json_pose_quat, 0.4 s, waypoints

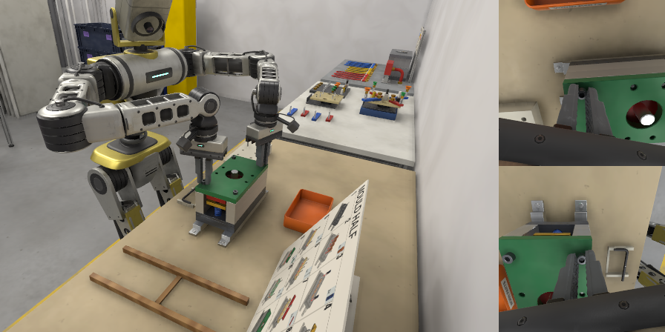R 405 -176 997, 0 0 -100, -96 -28 0, 11. L 488 5 996, 0 0 -100, -24 -97 0, 11. Base. Camera 832 -778 1436, -39 79 -47, 88 47 6
{"right": {"position": [0.405, -0.176, 0.997], "rotation": [0.001, -0.801, 0.598, -0.001], "gripper": 0.011}, "left": {"position": [0.488, 0.005, 0.996], "rotation": [0.001, -0.993, 0.119, 0.001], "gripper": 0.011}, "base": [0.000, 0.000, 0.000]}

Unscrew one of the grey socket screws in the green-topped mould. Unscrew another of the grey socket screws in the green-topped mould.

{"right": {"position": [0.404, -0.177, 0.996], "rotation": [0.001, -0.987, 0.159, -0.001], "gripper": 0.000}, "left": {"position": [0.489, 0.004, 0.996], "rotation": [0.001, -0.934, -0.357, 0.001], "gripper": 0.000}}
